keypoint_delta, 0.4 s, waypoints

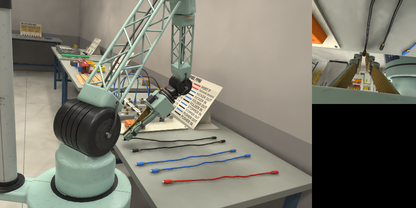R -69 476 1051, -63 73 -26, 38 -1 -93, 13. Base. Camera 534, 4 29 96, 99 -13 0

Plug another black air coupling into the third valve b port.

R418328540593553510579549533 B500500500
